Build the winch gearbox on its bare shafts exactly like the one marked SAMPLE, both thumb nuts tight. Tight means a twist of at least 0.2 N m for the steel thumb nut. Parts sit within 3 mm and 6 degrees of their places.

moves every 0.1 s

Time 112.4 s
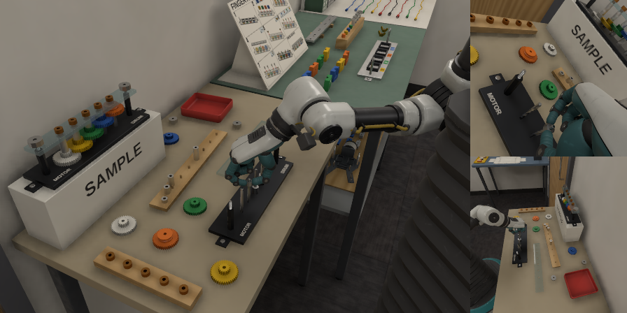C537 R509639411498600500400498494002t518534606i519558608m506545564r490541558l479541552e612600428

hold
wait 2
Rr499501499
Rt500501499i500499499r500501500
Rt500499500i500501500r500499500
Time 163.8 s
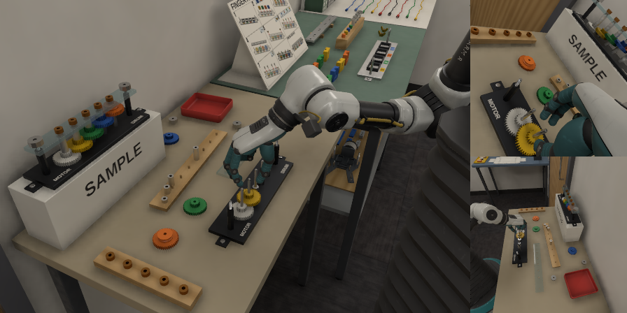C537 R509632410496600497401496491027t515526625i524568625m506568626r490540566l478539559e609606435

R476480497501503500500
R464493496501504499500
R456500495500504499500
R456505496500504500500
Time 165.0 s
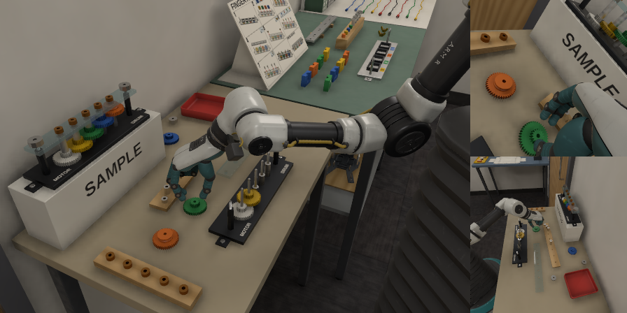C537 R479642409497600498400497503027t515526625i524568625m506568626r490540566l478539559e584606418

R501502500
hold
hold
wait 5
R502499500
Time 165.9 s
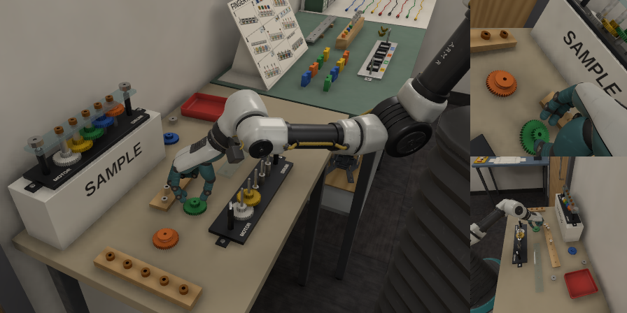C537 R479644409497600498400497503027t515526625i524568625m506568626r490540566l478539559e584607418

R502500500
R502502500
R502503499
R502504499
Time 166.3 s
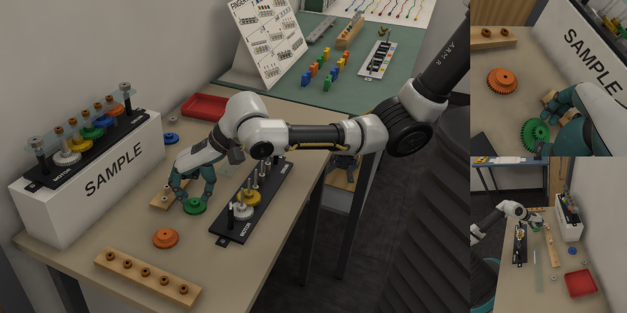C537 R480645409497600498400497503027t515526625i524568625m506568626r490540566l478539559e584607418

R501503499
R501502500
R501501500
R501501500
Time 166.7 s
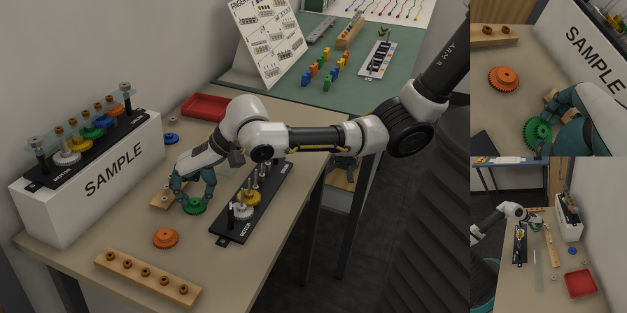C537 R480646409497600498400497503027t515526625i524568625m506568626r490540566l478539559e585607418

hold
hold
hold
R500499499
R499500498
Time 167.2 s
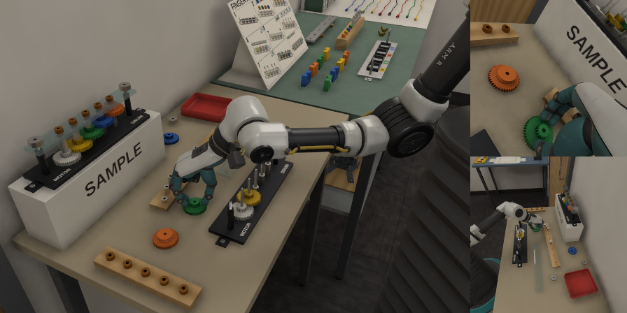C537 R480647409497600498400497503027t515526625i524568625m506568626r490540566l478539559e585607418

hold
R500499499
hold
hold
Rt499500500
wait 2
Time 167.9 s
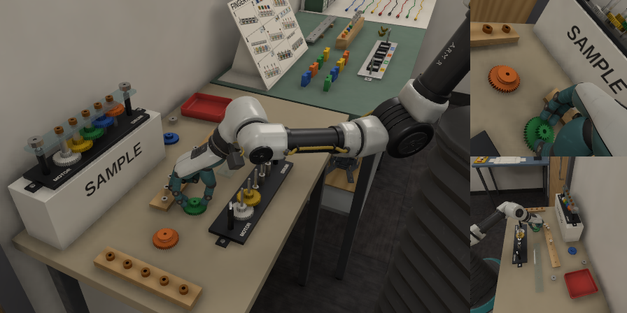C537 R479647409497600498400497503027t515526625i524568625m506568626r490540566l478539559e584607417

hold
Rt500506500i500495500m500495500
hold
Ri499495500m500494500
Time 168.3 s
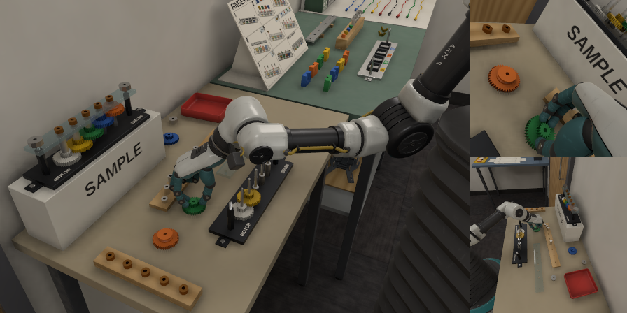C537 R479647409497600498400497503018t515530625i524564625m506564626r490540566l478539559e584607417

Rt500505500i499495500m500494500
Rt500505500i500495500m500494500
R501500499t500505500i500495500m500499500
Rt500501500i500494500
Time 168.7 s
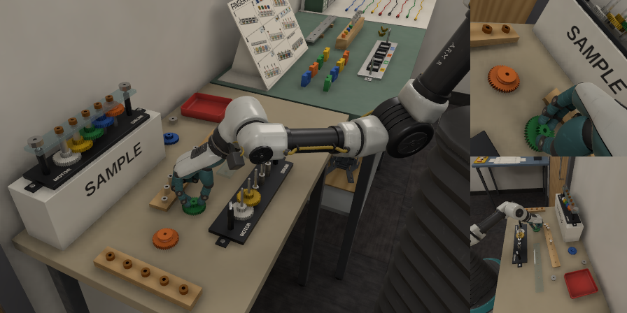C537 R479647409497600498400497503012t515533625i524559626m506561626r490540566l478539559e584607417

R501500499t500505498i499498499m500496498
Rt501509497i499497498m500493497r500500498l501501498
Rt501510497i499497498r500500497
Rl501501497
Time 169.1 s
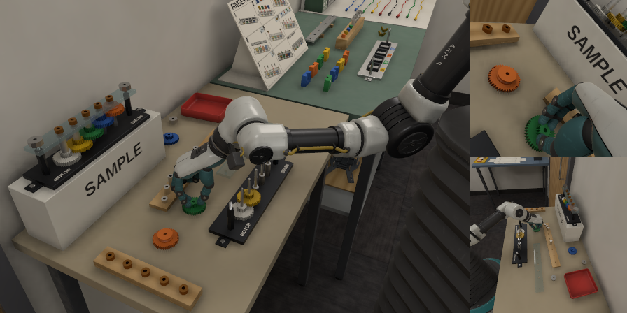C537 R479647409497600498400497503011t515534624i524559625m506560625r490540564l479540557e584607417

Rr500500497
Ri499496499r500500497l500500498
R500501499l500500498
R500502499r500500497l500500498
R501503499
Rr500501497l500501498
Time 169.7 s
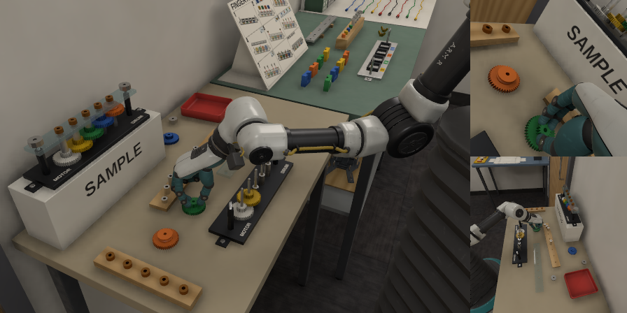C537 R479647409497600498400497503010t515534624i524559625m506560625r490540559l479540554e584607417

hold
hold
Rr500501498l500501498
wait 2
R501501499
R500497499r499502499
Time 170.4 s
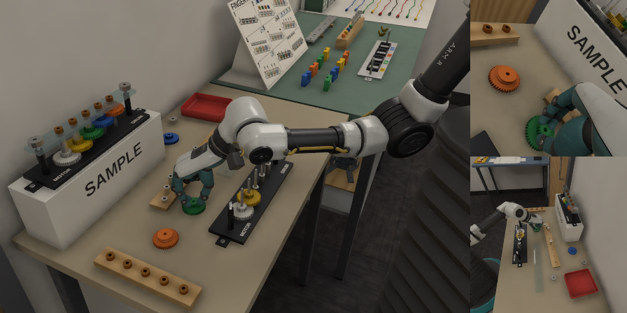C537 R479647409497600498400497503010t515534624i524559625m506560625r490542556l478542551e584607417

R500491499
R500483500
R501476500
R501472499
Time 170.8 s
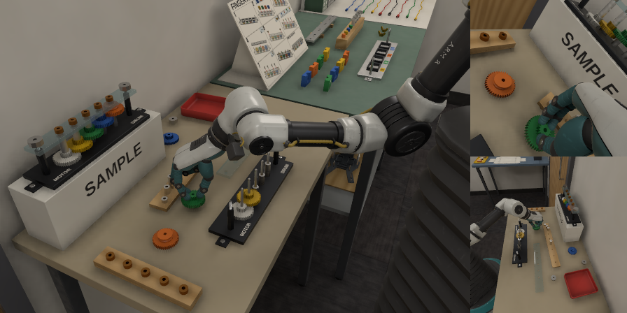C537 R479641409497600498400497503010t515534624i524559625m506560625r489543556l478542551e584606418

R501469498
R502468499
R509469502
R518472505
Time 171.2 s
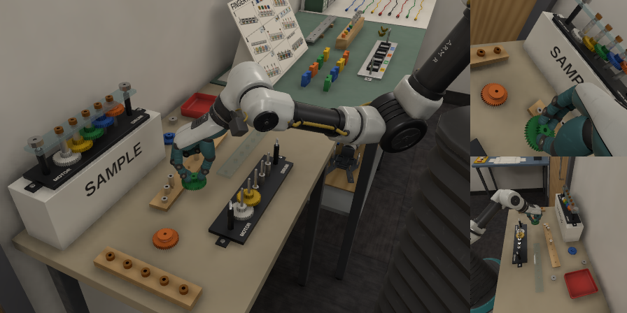C537 R481628410496600498400496503010t515534624i524559625m506560625r489543556l478542551e582606420

R528481507
R533489508
R536495508500500500500
R535497508
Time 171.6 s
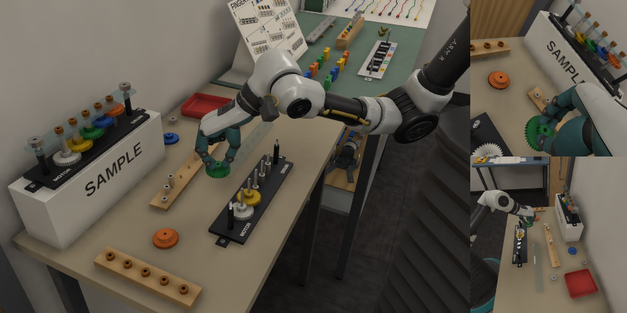C537 R495625413496600498400496503010t515534624i524559625m506560625r489543556l478542551e592606429

R534499508
R533500508500500500500
R530500507
R526499506
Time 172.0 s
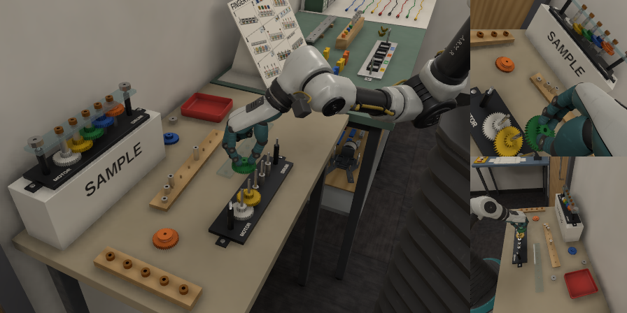C537 R507625416496600498400496503010t515534624i524559625m506560625r489543556l478542551e605604440

R521500504
R516503504
R508505502
R502505500
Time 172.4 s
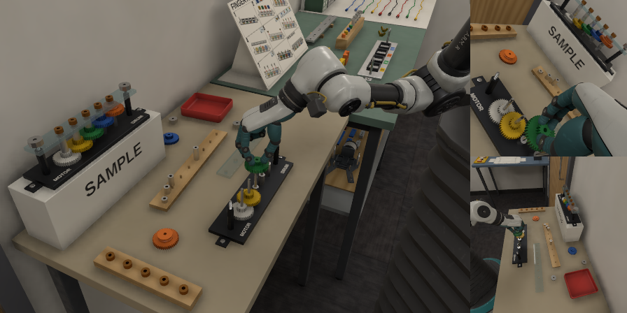C537 R513626418496600498400496503010t515534624i524559625m506560625r489543556l478542551e612601447

R500503499
hold
hold
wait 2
R499499498
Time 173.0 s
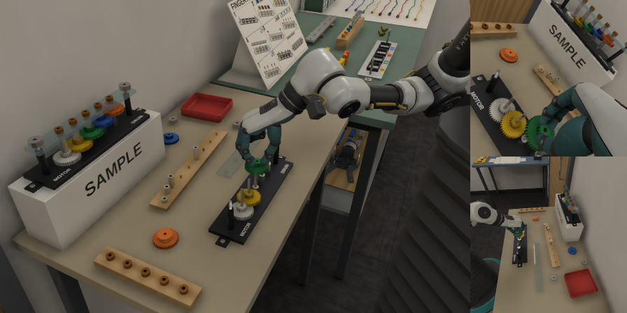C537 R514627419496600498400496503010t515534624i524559625m506560625r489543556l478542551e612601447

Ri499495498m500495498
hold
hold
R500499499500500501500
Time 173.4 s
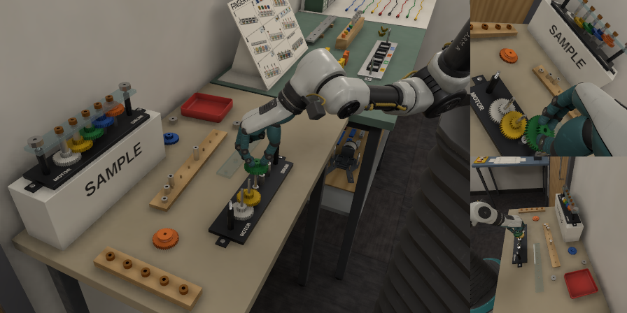C537 R513627418496600498400496503010t515534624i524559625m507560625r489543556l478542551e612601446

R500500499498500502500
R500501499497500502500
R500501499497500501500
R500501499498500501500
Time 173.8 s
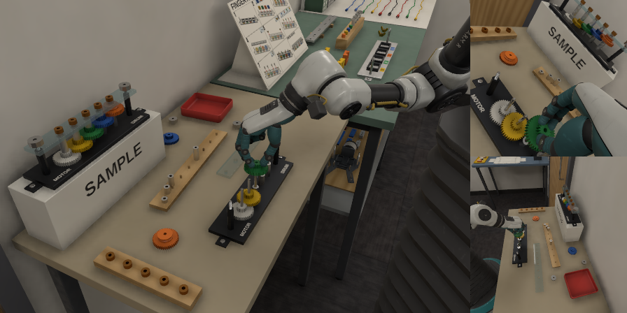C537 R513628418494600495400494503010t515534624i524559625m507560625r489543556l478542551e613599449

R500502499
R500503499
R500505499
R500499499
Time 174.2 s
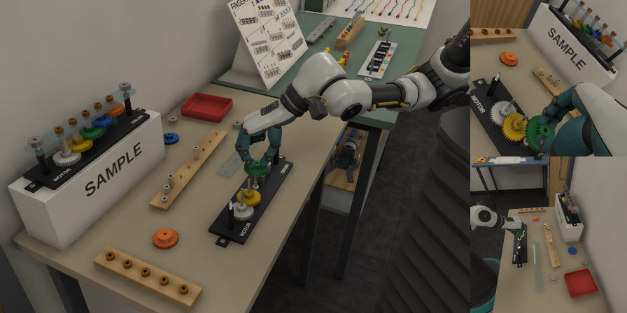C537 R513628418492600494400493503010t515533624i524558625m507559625r489543556l478542551e614599450

Ri500496499m500496499
hold
R499499498
hold
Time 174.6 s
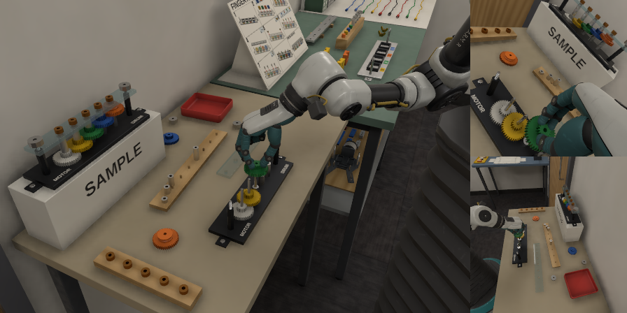C537 R513628418493600494400493503010t515534624i524558625m507560626r489543556l478542551e614599450

hold
hold
R500500499
hold
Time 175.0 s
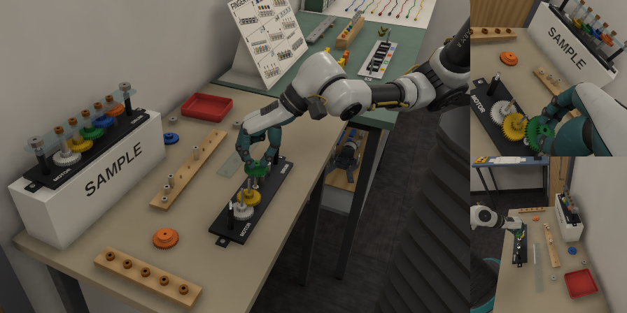C537 R513628418493600494400493503010t515534624i524558625m507560626r489543556l478542551e614599450

R500501499
hold
R499501498
hold
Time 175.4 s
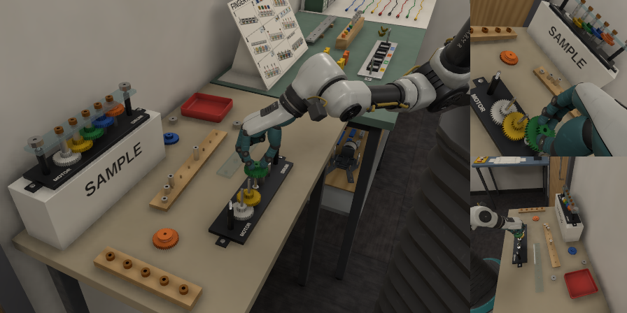C537 R513629418493600494400493503010t515534624i524558625m507560626r489543556l478542551e614599449

R500500498
R500500499
R500501499
R499501499
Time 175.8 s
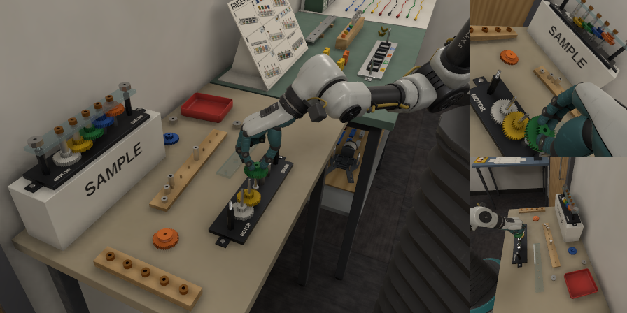C537 R513630418493600494400493503010t515534624i524558625m507560626r489543556l478542551e615599449

R500501498
R500501498
hold
R499501499
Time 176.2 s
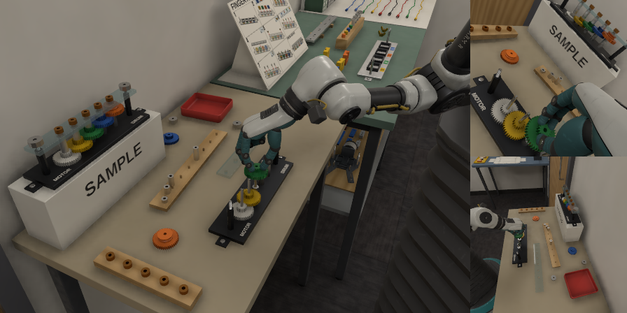C537 R513630418493600494400493503010t515534624i524558625m507560626r489543556l478542551e615600448

hold
R500501498
R500501498t502510498i498496499
hold
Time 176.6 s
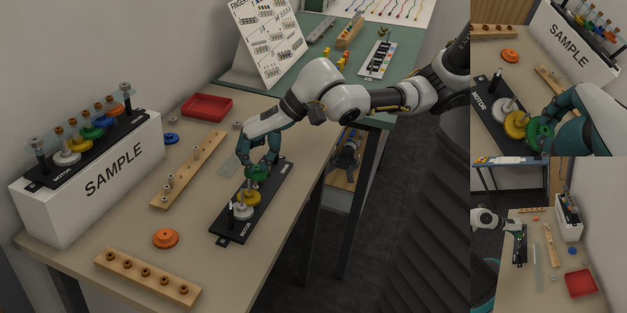C537 R513631418493600494400493503010t515534625i524559625m507560626r489543556l478542551e615600448

R500501498
hold
R499501499
R499501499
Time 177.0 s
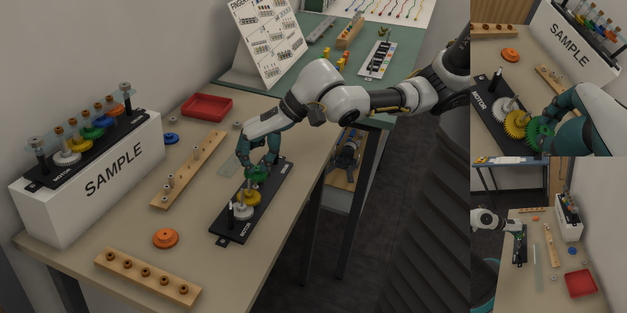C537 R513632418493600494400493503010t516534625i523559626m507560626r489543556l478542551e615600448

hold
R500500498
R500501498
hold
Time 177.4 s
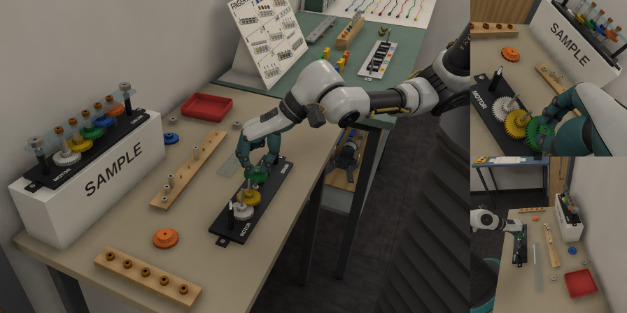C537 R513633418493600494400493503010t516534625i523559626m507560626r489543556l478542551e616600447

R500501498
hold
hold
R499500499
hold
